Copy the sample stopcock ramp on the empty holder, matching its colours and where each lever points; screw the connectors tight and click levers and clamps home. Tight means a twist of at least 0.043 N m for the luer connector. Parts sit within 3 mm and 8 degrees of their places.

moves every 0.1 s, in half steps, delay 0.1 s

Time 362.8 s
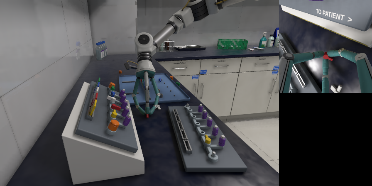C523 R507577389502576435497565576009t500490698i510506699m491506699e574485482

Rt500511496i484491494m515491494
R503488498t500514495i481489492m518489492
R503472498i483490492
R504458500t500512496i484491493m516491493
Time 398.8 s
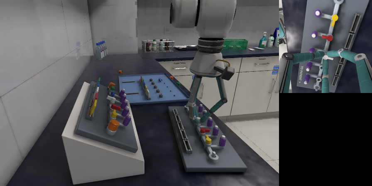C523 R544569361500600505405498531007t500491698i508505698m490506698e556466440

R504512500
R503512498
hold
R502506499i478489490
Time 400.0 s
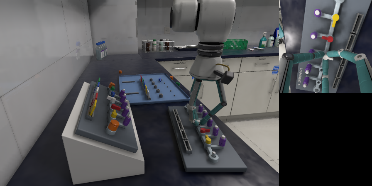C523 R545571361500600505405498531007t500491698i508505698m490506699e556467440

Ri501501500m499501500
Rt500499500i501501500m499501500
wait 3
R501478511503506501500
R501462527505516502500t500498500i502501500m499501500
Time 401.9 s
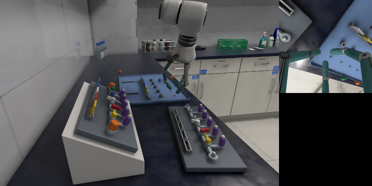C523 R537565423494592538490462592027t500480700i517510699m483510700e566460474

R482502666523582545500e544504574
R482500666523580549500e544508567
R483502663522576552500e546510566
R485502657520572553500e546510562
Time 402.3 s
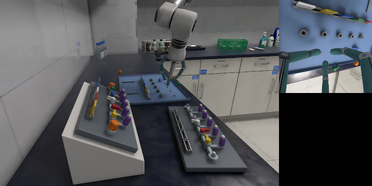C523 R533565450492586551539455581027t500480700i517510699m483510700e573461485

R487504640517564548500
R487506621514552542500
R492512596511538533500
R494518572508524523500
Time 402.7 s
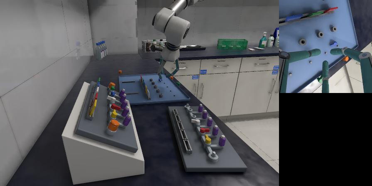C523 R531566472491579561573463558027t500480700i517510699m483510700e579462493

R498514545505514513500
R499508523
hold
hold
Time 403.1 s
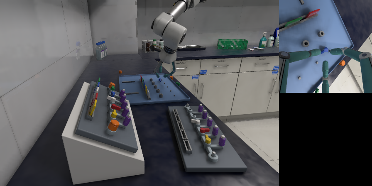C523 R530568480490576564580468551027t500480700i517510699m483510700e580463494

hold
hold
R502514512500498500500t500504500i497498501m503498500
R501530527500496500500
R501544538t500504499i496498499m506497498
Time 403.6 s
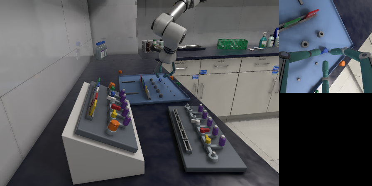C523 R529569481490576564580468551023t500483700i516509700m485509700e581464495

R499544539t500501500i498499500m501500500
R499532528
hold
hold
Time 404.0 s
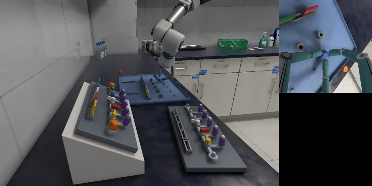C523 R529576486489576564579467552018t500484699i514508700m487508700e581466495

hold
hold
Ri499499500m501499500
Rt500509497i488493496m511493496
Rt500502500i497499500m502499500
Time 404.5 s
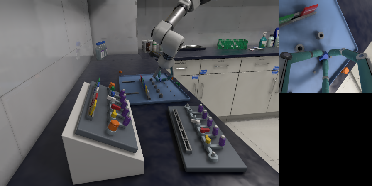C523 R529576487489576564579468552017t500485699i513507700m487507700e581466495

Rt500504499i493496498m506497498
Rt500513495i482490492m518490492
Rt500523490i471483484m529483484
R504488500t500520492i474485487m526485487
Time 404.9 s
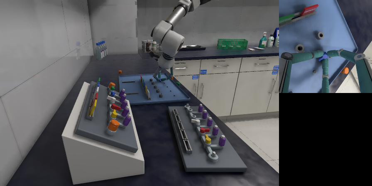C523 R529576487489576564579468552008t500489698i508505699m491505698e581466495

R504472500t500518493i475485487m525486488
R503456498t500519492i474484486m526485487
R502450499
R503456498
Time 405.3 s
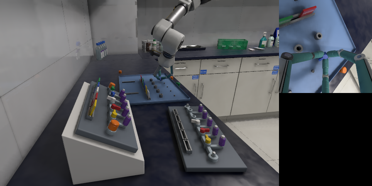C523 R529572487489576564579468552007t500490697i508505698m492505698e583465497

R502470499t500520492i472483485m528484486
Rt500521491i471482484m528484485
hold
hold
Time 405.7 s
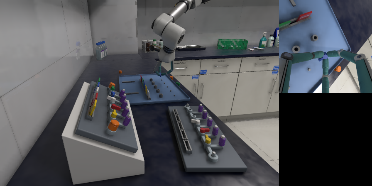C523 R529568487489576564579468552007t500490697i508505698m492505698e585464499

hold
R508494473496502500500t500522491i470481483m530483484
R512490443489502501500e486492487
R516486402483506503500
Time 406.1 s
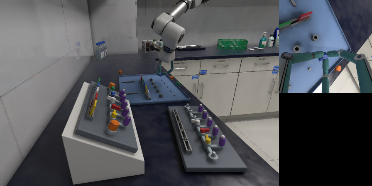C523 R529568484489577563580469552006t500490697i508505698m492505698e584464498

R520482372477508504500
R524480349472510504500t500521491
R526480337468510504500
R526480330467512502500
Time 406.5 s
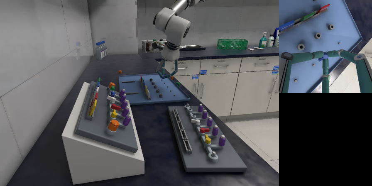C523 R532566462490585552582477552006t500490697i508505698m492505698e579462492

R527480327466512501500e458492450
R528480324466512501500e456490442
R529480326466512501500
R529478326466514501500
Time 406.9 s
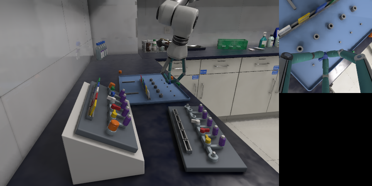C523 R536564434492592537586487550006t500490697i508505698m492505698e572461483

R529480326468514500500
R527480327467514498500
R527480327467514498500
R528482329467514498500i470480482e467508433
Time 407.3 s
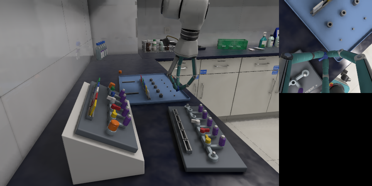C523 R540562407495597522589495545006t500490697i508505698m492505698e565462472

R527484334467514498500e469506428
R525490348470512499500
R521500369474510498500
R517516403481508499500t500523491i469480482m530482484
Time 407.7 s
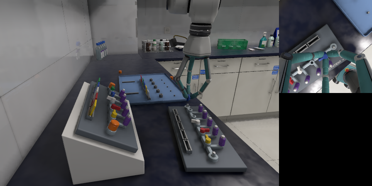C523 R544560381497600506592501539006t500490697i508505698m492505698e560463461

R512530436487504498500
R508528466
hold
hold
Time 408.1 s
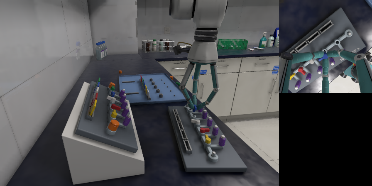C523 R545565373498600502593501537006t500490697i508505698m492505698e559466456

R503500498498500501500t500522491i470480482m529483484
hold
hold
R502502499500502500500
R501506497
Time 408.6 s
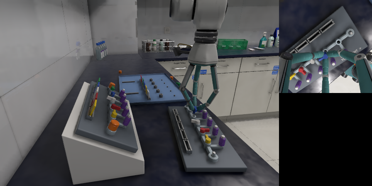C523 R545565373498600501593502537006t500490697i508505698m492505698e559466456

R501510497
R502510499
R502508499
hold
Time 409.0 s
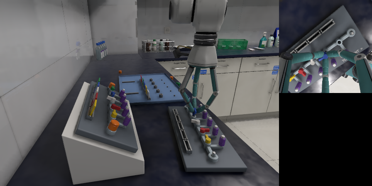C523 R545567373498600501593502536006t500490697i508505698m492505698e559467456

R499502498i469479481m530483484
hold
R501500497
R505500497
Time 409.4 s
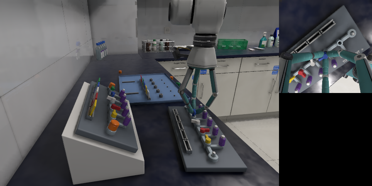C523 R544567373498600501593502536006t500489697i508505698m492505698e559467456

R508500498
R508500502
R505500504
R500502504
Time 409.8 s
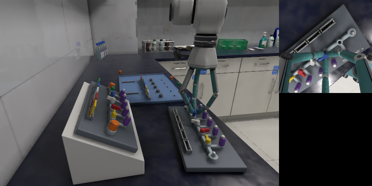C523 R545567373498600501593502536006t500489697i508504698m492505698e559467456

R501502502
R501502497
hold
R501502497
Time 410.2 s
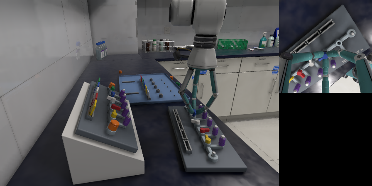C523 R545568373498600501593502536006t500489697i508504698m492505698e559467456

hold
R502498499500500500500
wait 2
R503502498
R503506498
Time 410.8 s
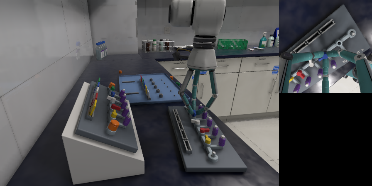C523 R545568373498600501593502536006t500489697i508505698m492505698e559468456

R503512498
R502512499
R502514499
R502512499i469478481m529482484
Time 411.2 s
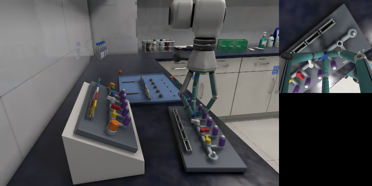C523 R545570373498600501593501536006t500489697i508505698m492505698e559469455

hold
hold
hold
R502502499t500523491i468478480m530481484
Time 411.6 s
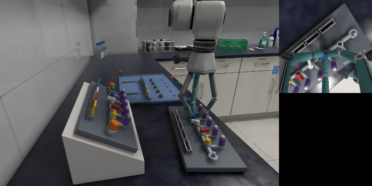C523 R545571373498600501593502536006t500489697i508504698m492504697e559469455

R502498499t500518493i475483486m523486488
Rt500506498i491494496m508495497
Rt500499500i501500500m500501500
R503498498t500499500i501500500m499501500
Rt500498500i501500500m499500500
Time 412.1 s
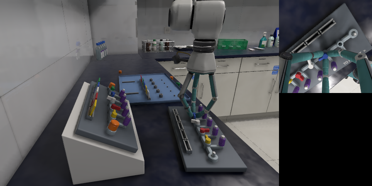C523 R545571373498600501593502536011t500487698i511506699m491506698e559469455

Rt500498500i501501500m498500500
Rt500498500
Rt500499500i501500500m499501500
Rt500501500
Rt500500501i503502500m498502500
Rt500498501m496502501
Rt500497501i503502501m496502501
Rt500497501i502501501
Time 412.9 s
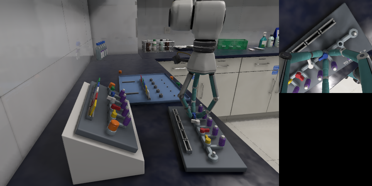C523 R545571373498600501593502536019t500484699i514508699m486508699e559469455

hold
hold
R502474508500496500500
R504450520500488500500
R505436554500468500500
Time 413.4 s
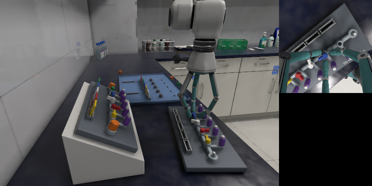C523 R545568374498600501592502538022t500482699i515509699m485509699e559468457

R510440593502444499500e536466601
R514456632502422499500e555474627
R516470656503408496500e573482647
R518482668501402497500e590488654
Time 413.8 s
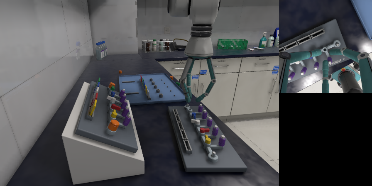C523 R546561390498600500574501567022t500482699i515509699m485509699e566463474

R518488673501400497500
R519490675502398499500
R518492673502398499500
R519492675503398498500
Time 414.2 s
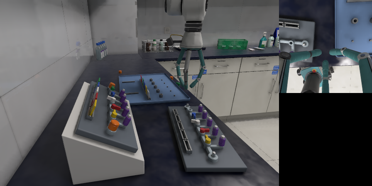C523 R548559417499600499529501596022t500482699i515509699m485509699e583463497

R518494676503398498500
R518496676503396498500
R518500673502398499500
R516508660502404499500
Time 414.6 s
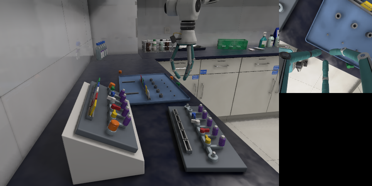C523 R550559445500600500476500597022t500482699i515509699m485509699e604464513

R515518643502414499500e610512549
R511530606502434499500e573506533
R508538569500456500500e544506517
R506532536500476500500e517500506
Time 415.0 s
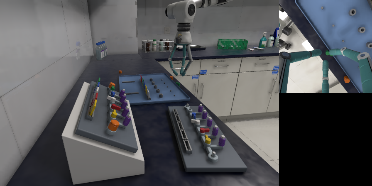C523 R552563464500600500441500580022t500482699i515509699m485509699e617465519

Re508502502
hold
hold
hold
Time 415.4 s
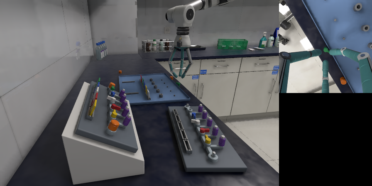C523 R552566466500600500437500578022t500482699i515509699m485509699e618465520

hold
R503520498
R503540498500504500500
R503558496
R503558496500506500500
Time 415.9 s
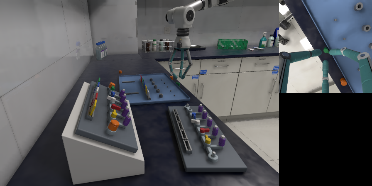C523 R552569466500600500437500578022t500482699i515509699m485509699e616465519

R503542496
R503524498
hold
hold
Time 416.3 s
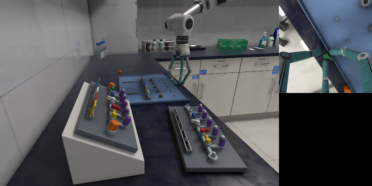C523 R552576465500600500439500579022t500482699i515509699m485509699e614465518

hold
Rt500503500i498499500m501499501
Rt500505500i496498500m503498501
Rt500505500i496498500m504498500
Rt500502499i496498498m504498498
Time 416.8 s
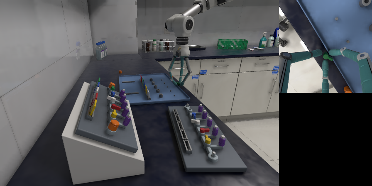C523 R552576465500600500439500579017t500486699i513508700m487507700e614465518

Rt500505498i491495497m508496497
Rt500507498i490494497m509495497
Rt500507498i490494497m508495497
Rt500507498i489493496m509495497
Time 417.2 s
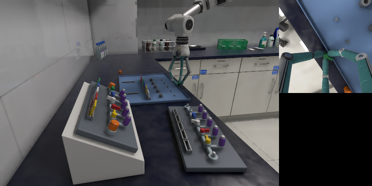C523 R552576465500600500439500579009t500489698i511506699m491505698e614465518

R504496500t500508497i487493495m510494496
R504482500t500509497i486492494m511493495
R504464500t500509497i484491494m512492495
R503452498t500510496i483490492m513491494
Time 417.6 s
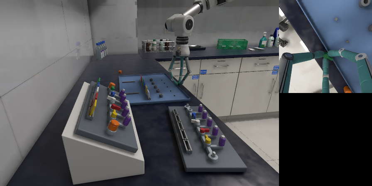C523 R552575466500600500439500579008t500490698i510506699m492505698e615465518

R503450498t500512496i483490493m515491494
R503462498i483489492m516492493
R502478499
Ri484490493
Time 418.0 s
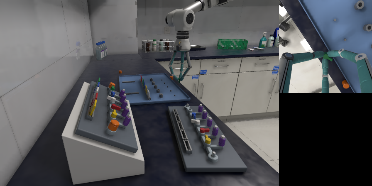C523 R552569466500600499439500579007t500490698i509506698m492505698e617465519

Rt500511496m515492494
hold
hold
R501494472501506502500
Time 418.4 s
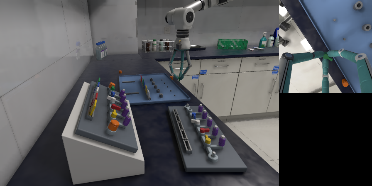C523 R552568466500600500439500579007t500490698i509506698m492505698e617465519

R498490444501512502500
R495486404501518502500
R492482374501524502500
R490480350501528502500
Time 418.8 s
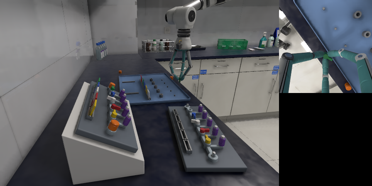C523 R551567454499600500446500584007t500490698i509506698m492505698e609464516

R489478337501530502500
R490478329499532503500e375496416
R489478328499532503500e376488404
R489476328499534503500e380488391
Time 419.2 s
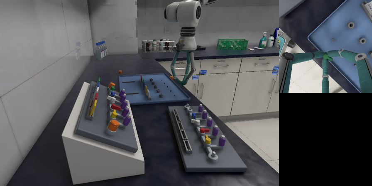C523 R549564429498600501460499592007t500490698i509506698m492505698e590464503

R487476329499534503500e385486383
R490478329499534503500
R491482336497532504500
R491486352497528504500
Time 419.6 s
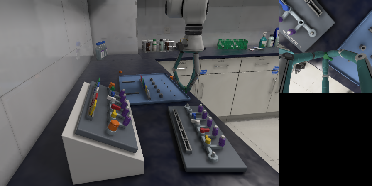C523 R546561403497600501477498597007t500490698i509506698m492505698e572462483

R493496373497524504500
R497514408499518503500i484489493m515493494
R498528439
R500526468498506501500
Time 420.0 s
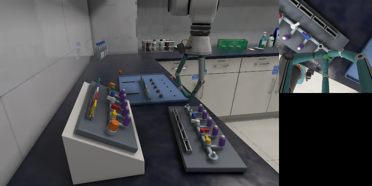C523 R545563386496600501488498599007t500490698i510506698m492505698e563463469

R501516486
hold
hold
hold
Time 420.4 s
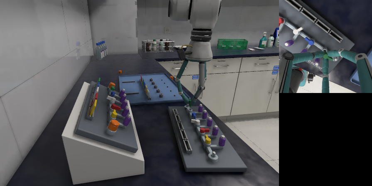C523 R545565384496600501489499599007t500490698i510506698m492505698e563464467

hold
R504490500497508499500
R504484500495516498500
R503490498495518498500
R503502498495516498500
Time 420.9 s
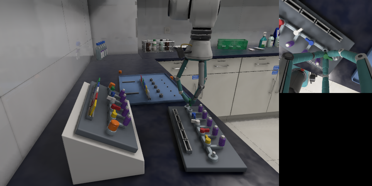C523 R545564384497600499495501600007t500490698i510506698m492505698e563464468

R503508498
hold
hold
R503498501500502500500
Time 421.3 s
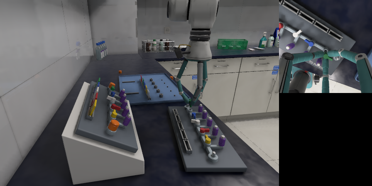C523 R545565384497600498499502600007t500490698i510506698m492505698e563464469

hold
hold
R502502499502500499500
R501504497501500497500
R501508497
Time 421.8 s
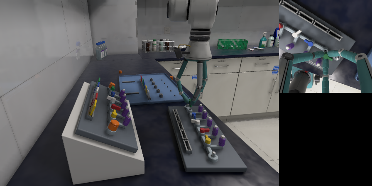C523 R545565384498600498500502600007t500490698i510506698m492505698e563465469

R501508497
R502508499
hold
R502504499
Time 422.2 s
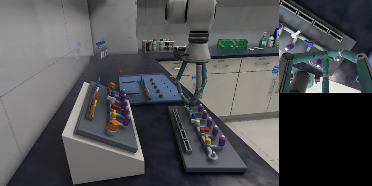C523 R545567384499600498500502600007t500490698i510506698m492505698e563465468

R501502497
R503500496
R504500495
R508500498
